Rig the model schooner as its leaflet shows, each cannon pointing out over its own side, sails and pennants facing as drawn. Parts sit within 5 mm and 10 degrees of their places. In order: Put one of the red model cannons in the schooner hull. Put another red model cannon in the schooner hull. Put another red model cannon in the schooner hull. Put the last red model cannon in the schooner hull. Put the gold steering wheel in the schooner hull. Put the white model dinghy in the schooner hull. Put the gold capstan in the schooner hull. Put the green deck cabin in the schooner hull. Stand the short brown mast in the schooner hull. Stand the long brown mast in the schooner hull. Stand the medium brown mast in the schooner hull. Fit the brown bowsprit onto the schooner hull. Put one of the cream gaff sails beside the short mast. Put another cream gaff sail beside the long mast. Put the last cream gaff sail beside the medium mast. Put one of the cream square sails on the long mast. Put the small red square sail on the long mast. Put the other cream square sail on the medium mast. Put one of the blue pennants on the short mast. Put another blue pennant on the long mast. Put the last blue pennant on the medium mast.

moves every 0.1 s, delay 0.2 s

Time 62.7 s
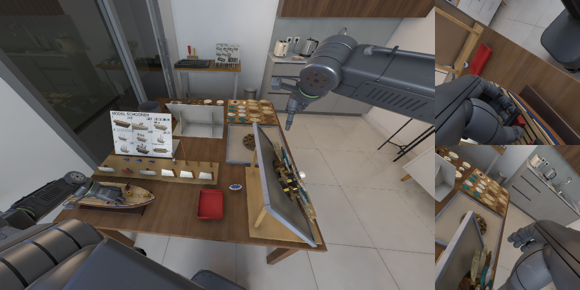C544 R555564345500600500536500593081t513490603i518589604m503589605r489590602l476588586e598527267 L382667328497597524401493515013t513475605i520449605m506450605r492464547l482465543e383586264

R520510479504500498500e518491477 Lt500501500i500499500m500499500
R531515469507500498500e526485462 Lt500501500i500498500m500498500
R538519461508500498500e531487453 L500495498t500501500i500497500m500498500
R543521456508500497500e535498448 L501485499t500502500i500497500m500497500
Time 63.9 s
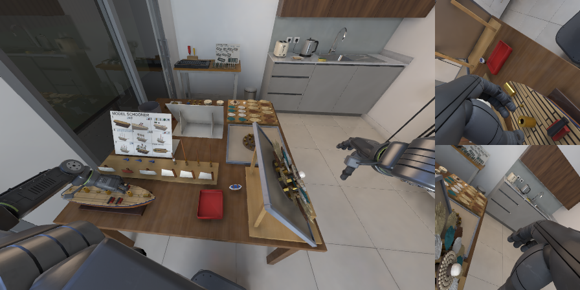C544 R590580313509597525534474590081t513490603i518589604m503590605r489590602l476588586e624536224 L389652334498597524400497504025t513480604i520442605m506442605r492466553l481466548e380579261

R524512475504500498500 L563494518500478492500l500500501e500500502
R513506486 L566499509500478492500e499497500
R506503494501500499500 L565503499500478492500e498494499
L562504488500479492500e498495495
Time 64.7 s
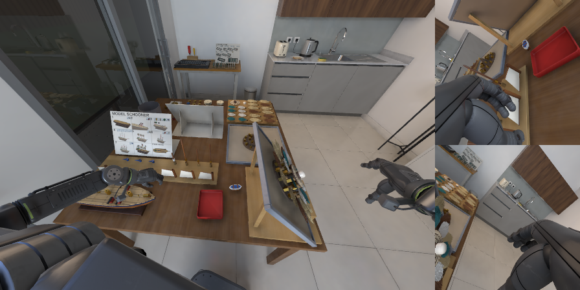C544 R602586303512594532533466588081t513490603i518589604m503590605r489590602l476588586e626550201 L429650339501598522411511456025t513480604i520442605m506442605r492466555l482466549e379577262

L516490471500478492500
L506488475500478492500
L498487478500478493500
L492486481500478493500
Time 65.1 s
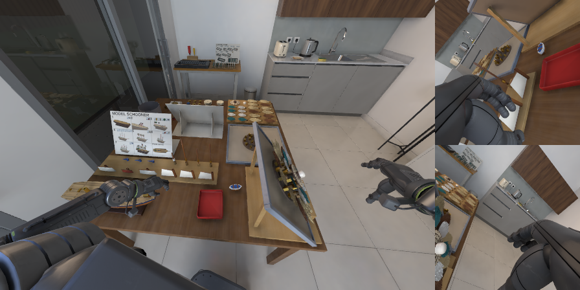C544 R602586303512594532533466588081t513490603i518589604m503590605r489590602l476588586e626550201 L438648329505597522426519435025t513480604i520442605m506442605r492466555l482466549e381585247

L488485484499478493500
R499499499 L486485487499478493500
L487485489499480494500
L490487492500484495500
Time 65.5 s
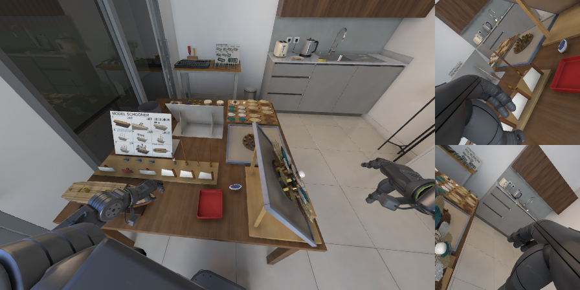C544 R602586303512594532533466588081t513490603i518589604m503590605r489590602l476588586e625550202 L435643323507597524448524418025t513480604i520442605m506442605r492466555l482466549e389593229

L493490495500489496500
L496494497500494498500
hold
hold
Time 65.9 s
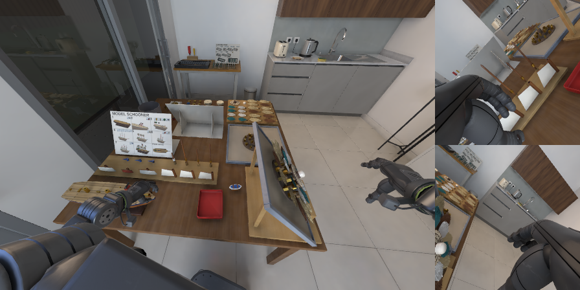C544 R601586303512594532533466588081t513490603i518589604m503590605r489590602l476588586e625550202 L432638321509597525465526410025t513480604i520442605m506442605r492466555l482466549e397598219

L499500500
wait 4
L500500500
hold
hold
hold
B500499500
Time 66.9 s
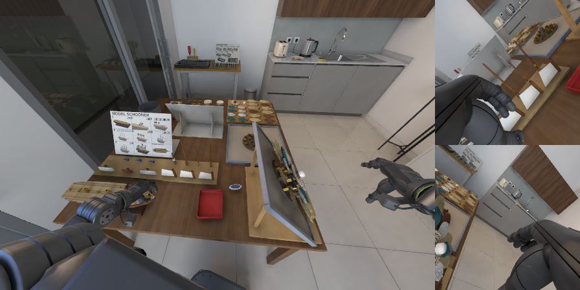C544 R601586303512594532533466588081t513490603i518589604m503590605r489590602l476588586e626550202 L432638321509597525466526410025t513480604i520442605m506442605r492466555l482466549e398598218

B499494502
B497487504
B494479506
B492472508
L502498497 B491465511
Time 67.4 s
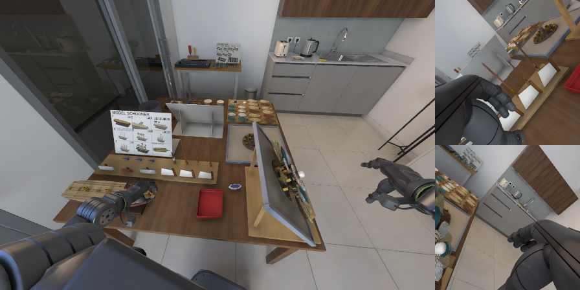C544 R602586303512594532533466588081t513490603i518589604m503590605r489590602l476588586e627550201 L432639320509597524466526410025t513480604i520442605m506442605r492466555l482466549e399598218

B490459513
B488453514
B487447516
B486443517
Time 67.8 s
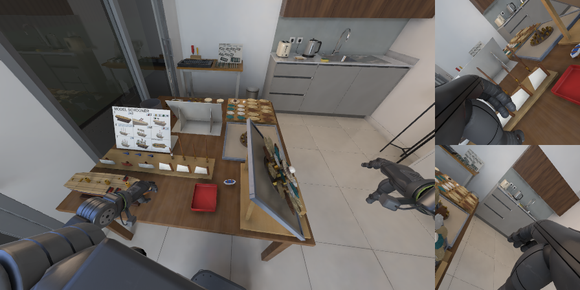C544 R602586303512594532533466588081t513490603i518589604m503590605r489590602l476588586e626550201 L432638321509597524466526410025t513480604i520442605m506442605r492466555l482466549e398598219

B485439518
B484437519
B484435520
B484434520
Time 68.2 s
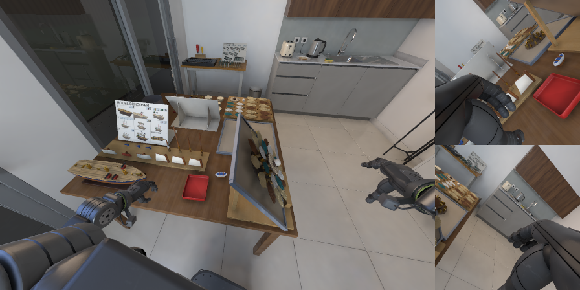C544 R601586303512594532533466588081t513490603i518589604m503590605r489590602l476588586e626550201 L432638321509597524466526410025t513480604i520442605m506442605r492466555l482466549e398598218

B484433520
B484434520
B485436519
B485439518
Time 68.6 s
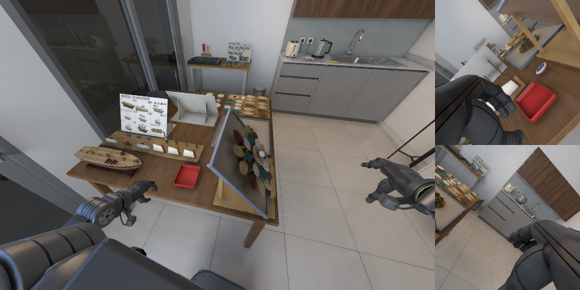C544 R601586303512594532533466588081t513490603i518589604m503590605r489590602l476588586e626550202 L432638321509597525466526410025t513480604i520442605m506442605r492466555l482466549e398598219

B486442517
B487447516
B488452515
B489457513
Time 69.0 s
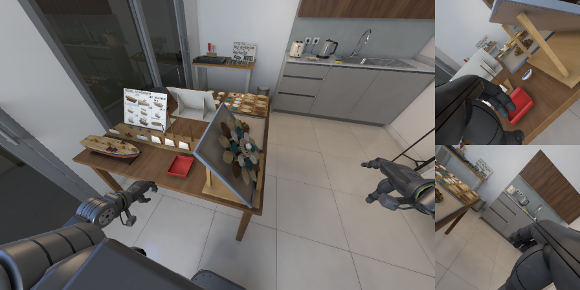C544 R601586303512594532533466588081t513490603i518589604m503590605r489590602l476588586e625550202 L432638321508597525466526410025t513480604i520442605m506442605r492466555l482466549e397598219

B491463511
B493471509
B494478507
B496485505
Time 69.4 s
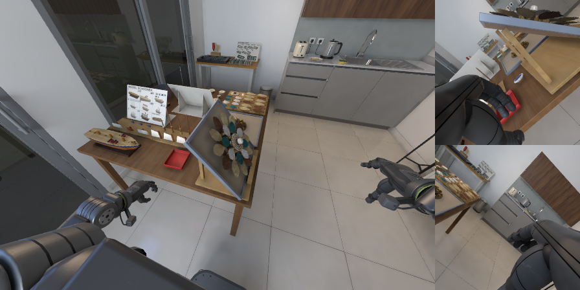C544 R601586303512594532533466588081t513490603i518589604m503590605r489590602l476588586e625550202 L431638321508597525466526410025t513480604i520442605m506442605r492466555l482466549e397598219

B498493502
B500497502
B500495506
B500490512
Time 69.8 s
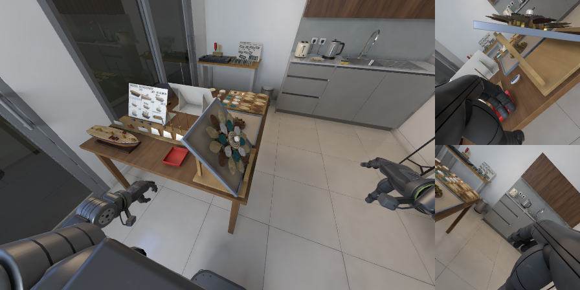C544 R601586303512594532533466588081t513490603i518589604m503590605r489590602l476588586e625550203 L431638321508597525466526410025t513480604i520442605m506442605r492466555l482466549e397598219

B500484518
B500478524
B500473530
B501469535
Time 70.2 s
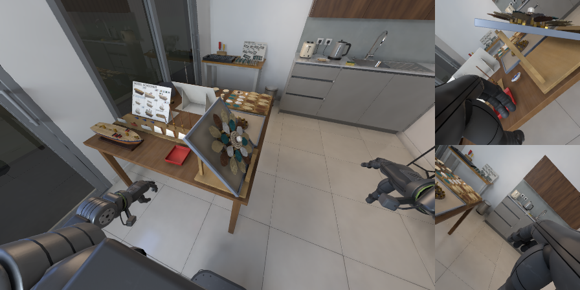C544 R602586303512594532533466588081t513490603i518589604m503590605r489590602l476588586e627550201 L432639321509597524466526410025t513480604i520442605m506442605r492466555l482466549e399598218

B501465540
B502460545
B502456549
B502452554
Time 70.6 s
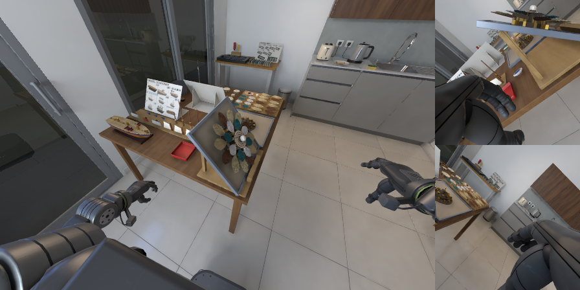C544 R601586303512594532533466588081t513490603i518589604m503590605r489590602l476588586e626550202 L432638321509597525466526410025t513480604i520442605m506442605r492466555l482466549e398598219

B502449558
B503445562
B503442565
B503439568
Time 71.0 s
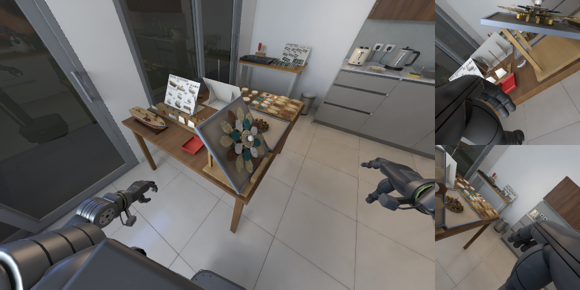C544 R602586303512594532533466588081t513490603i518589604m503590605r489590602l476588586e629550204 L432638321509597525466526410025t513480604i520442605m506442605r492466555l482466549e401598215

B504437571
B504436573
B504434575
B504433576
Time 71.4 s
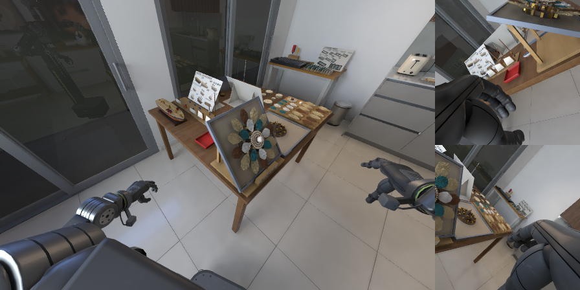C544 R601586303512594532533466588081t513490603i518589604m503590605r489590602l476588586e626550202 L432638321509597525466526410025t513480604i520442605m506442605r492466555l482466549e398598219

B504432577
B504431577
B505431577
B505432576
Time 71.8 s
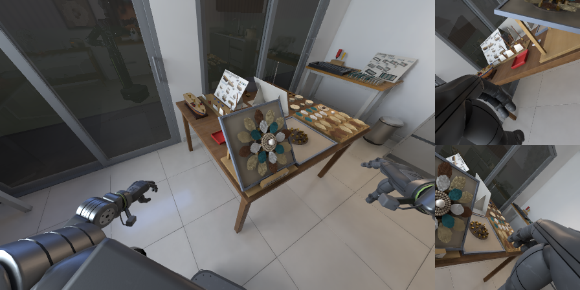C544 R601586303512594532533466588081t513490603i518589604m503590605r489590602l476588586e630550205 L432638321509597525466526410025t513480604i520442605m506442605r492466555l482466549e401598215

B504433576
B504434575
B504436572
B503438570
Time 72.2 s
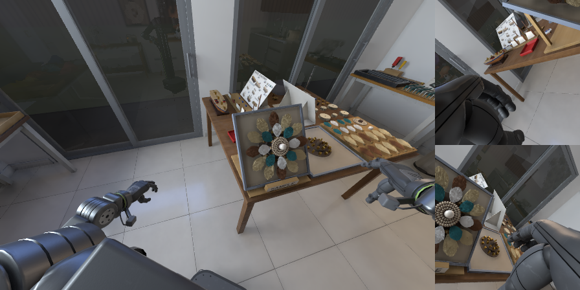C544 R601586303512594532533466588081t513490603i518589604m503590605r489590602l476588586e625550202 L432638321509597525466526410025t513480604i520442605m506442605r492466555l482466549e398598219

B503440568
B503443565
B503446561
B503449557
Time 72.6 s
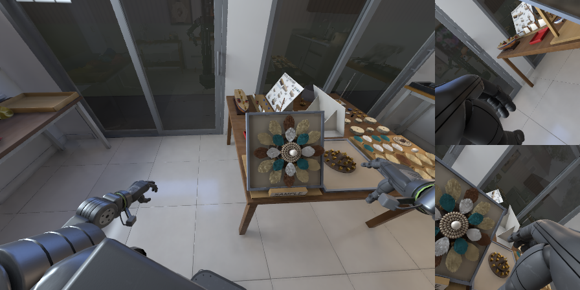C544 R601586303512594532533466588081t513490603i518589604m503590605r489590602l476588586e625550202 L432638321509597525466526410025t513480604i520442605m506442605r492466555l482466549e398598219

B502453553
B501457548
B501461544
B501465539
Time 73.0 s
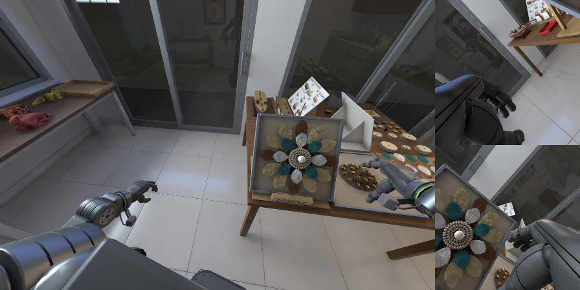C544 R601586303512594532533466588081t513490603i518589604m503590605r489590602l476588586e625550202 L432638321508597525466526410025t513480604i520442605m506442605r492466555l482466549e397598219

B501470534
B501475528
B500480523
B500485517
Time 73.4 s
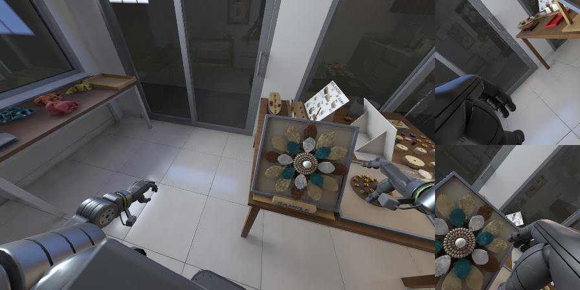C544 R601586303512594532533466588081t513490603i518589604m503590605r489590602l476588586e625550202 L432638321508597525466526410025t513480604i520442605m506442605r492466555l482466549e397598219

B500490511
B500495505
hold
B500497500
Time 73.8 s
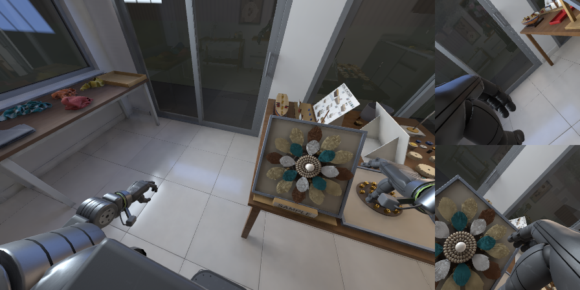C544 R601586303512594532533466588081t513490603i518589604m503590605r489590602l476588586e625550202 L432638321508597525466526410025t513480604i520442605m506442605r492466555l482466549e397598219

B500493500
B500490500
B500487500
B500484500
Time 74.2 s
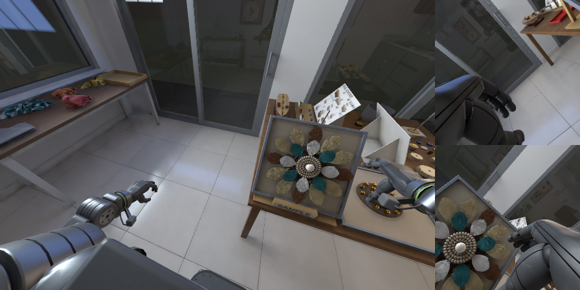C544 R602586303512594532533466588081t513490603i518589604m503590605r489590602l476588586e627550201 L432638321509597524466526410025t513480604i520442605m506442605r492466555l482466549e399598218

B501480500
B501477500
B500474500
B500472500
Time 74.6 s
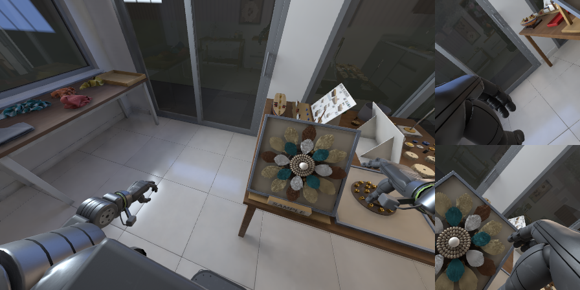C544 R601586303512594532533466588081t513490603i518589604m503590605r489590602l476588586e626550202 L432638321509597525466526410025t513480604i520442605m506442605r492466555l482466549e398598219

B501469500
B501466500
B500462500
B500460500
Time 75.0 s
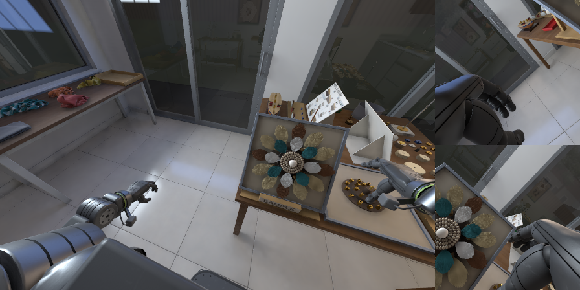C544 R601586303512594532533466588081t513490603i518589604m503590605r489590602l476588586e626550202 L432638321509597525466526410025t513480604i520442605m506442605r492466555l482466549e398598219

B501457500
B501455500
B501453500
B500450500
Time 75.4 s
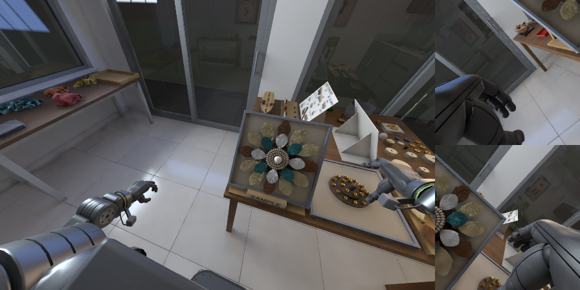C544 R601586303512594532533466588081t513490603i518589604m503590605r489590602l476588586e628550201 L432638321509597524466526410025t513480604i520442605m506442605r492466555l482466549e400598218

B500447500
B501446500
B501444500
B501442500
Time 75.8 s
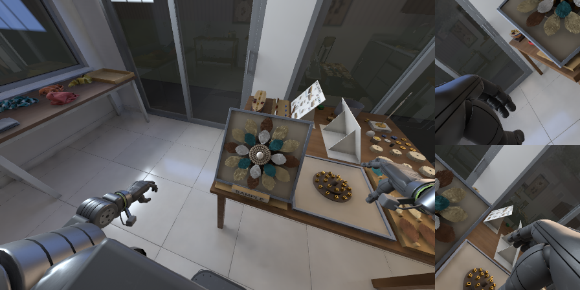C544 R602586303512594532533466588081t513490603i518589604m503590605r489590602l476588586e626550201 L432638321509597524466526410025t513480604i520442605m506442605r492466555l482466549e398598218

B501440500
B501438500
B501436500
B501435500
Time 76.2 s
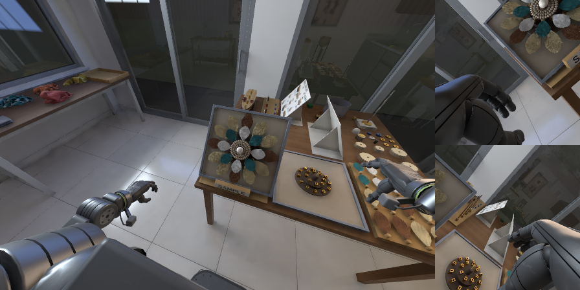C544 R601586303512594532533466588081t513490603i518589604m503590605r489590602l476588586e626550201 L432638321509597524466526410025t513480604i520442605m506442605r492466555l482466549e398598218

B501434500
B501433500
B501432500
B501431500
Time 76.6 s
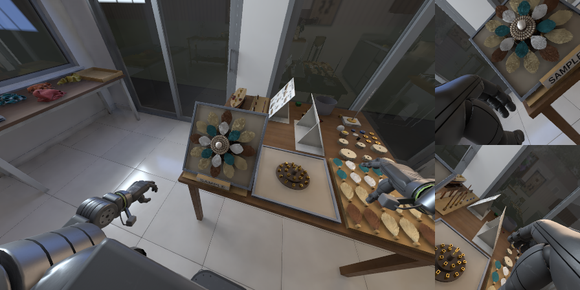C544 R601586303512594532533466588081t513490603i518589604m503590605r489590602l476588586e626550202 L432638321509597525466526410025t513480604i520442605m506442605r492466555l482466549e398598219

B501430500
B501430500
B501430500
B501429500
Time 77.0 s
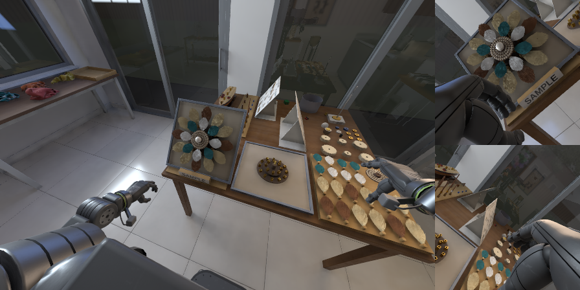C544 R601586303512594532533466588081t513490603i518589604m503590605r489590602l476588586e626550202 L432638321509597525466526410025t513480604i520442605m506442605r492466555l482466549e398598219

B501429500
B501429500
B501429500
B501429500
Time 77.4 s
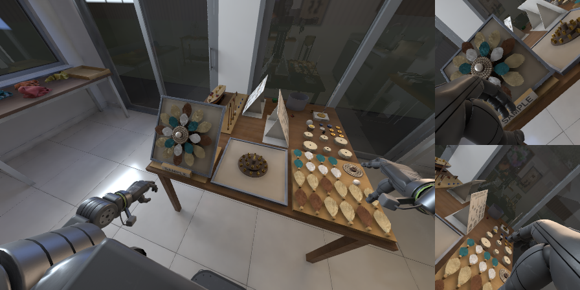C544 R601586303512594532533466588081t513490603i518589604m503590605r489590602l476588586e629550200 L432638321509597525466526410025t513480604i520442605m506442605r492466555l482466549e402598217

B501430500
B501430501
B501431501
B501432500
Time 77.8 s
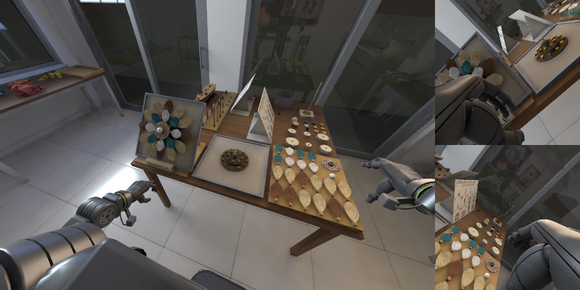C544 R601586303512594532533466588081t513490603i518589604m503590605r489590602l476588586e625550202 L432638321508597525466526410025t513480604i520442605m506442605r492466555l482466549e398598219

B501433500
B501434500
B501435500
B501437500
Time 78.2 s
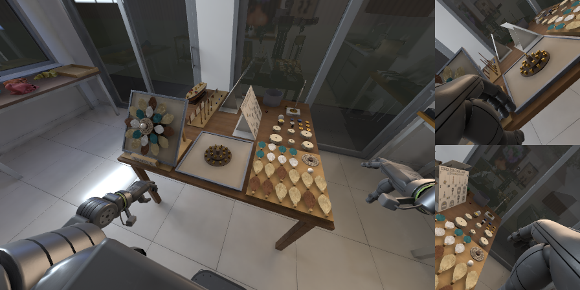C544 R601586303512594532533466588081t513490603i518589604m503590605r489590602l476588586e625550202 L432638321508597525466526410025t513480604i520442605m506442605r492466555l482466549e398598219

B501439500
B501440500
B501442500
B501444500
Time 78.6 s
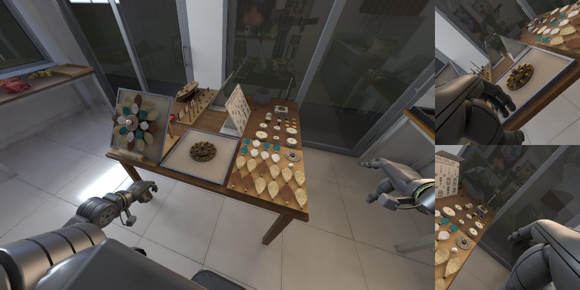C544 R601586303512594532533466588081t513490603i518589604m503590605r489590602l476588586e625550202 L432638321508597525466526410025t513480604i520442605m506442605r492466555l482466549e397598219

B501446500
B500448500
B500450500
B501453500
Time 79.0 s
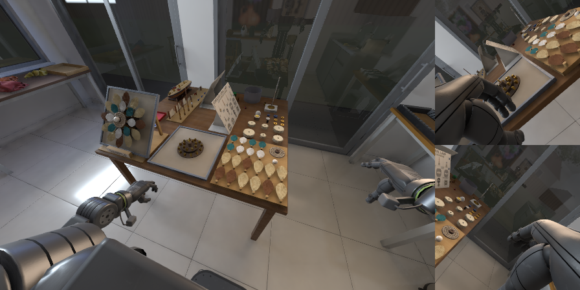C544 R601586303512594532533466588081t513490603i518589604m503590605r489590602l476588586e625550202 L432638321508597525466526410025t513480604i520442605m506442605r492466555l482466549e397598219

B501455500
B501458500
B500460500
B500463500
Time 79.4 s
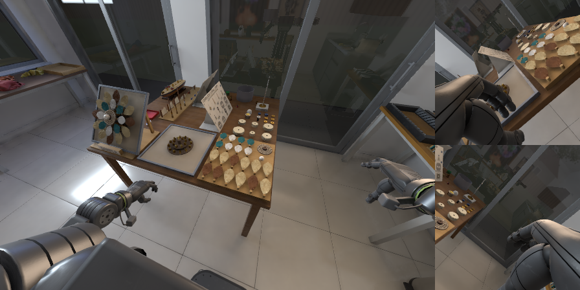C544 R601586303512594532533466588081t513490603i518589604m503590605r489590602l476588586e625550202 L432638321508597525466526410025t513480604i520442605m506442605r492466555l482466549e397598219

B501466500
B501469500
B500472500
B500475500
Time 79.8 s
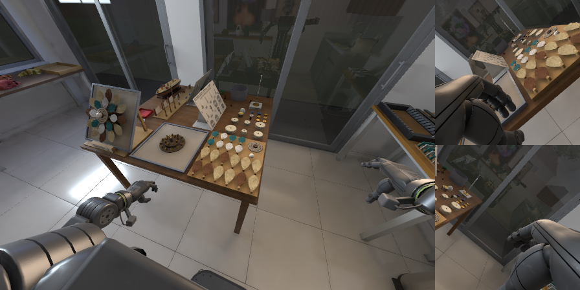C544 R601586303512594532533466588081t513490603i518589604m503590605r489590602l476588586e625550202 L432638321508597525466526410025t513480604i520442605m506442605r492466555l482466549e397598219

B500478500
B500481500
B501484500
B501487500
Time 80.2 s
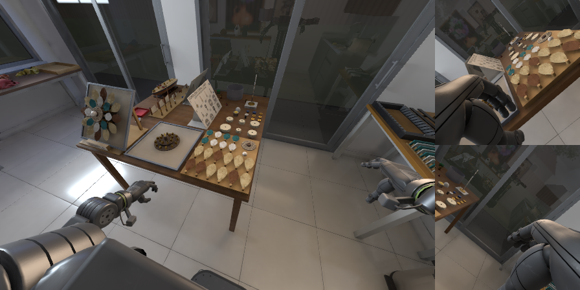C544 R601586303512594532533466588081t513490603i518589604m503590605r489590602l476588586e626550201 L432638321508597525466526410025t513480604i520442605m506442605r492466555l482466549e398598218

B500490500
B500493500
hold
B500498502
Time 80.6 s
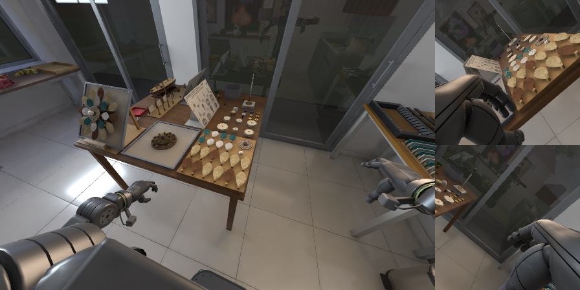C544 R601586303512594532533466588081t513490603i518589604m503590605r489590602l476588586e625550201 L432638321508597525466526410025t513480604i520442605m506442605r492466555l482466549e397598218

B500495507
B500489513
B501483520
B502478527
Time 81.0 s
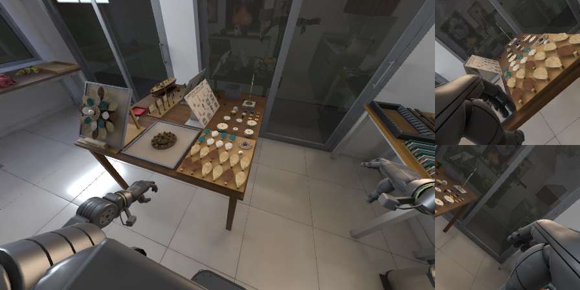C544 R602586303512594532533466588081t513490603i518589604m503590605r489590602l476588586e626550201 L432638321509597524466526410025t513480604i520442605m506442605r492466555l482466549e398598218

B502473534
B502468540
B503464545
B504459551
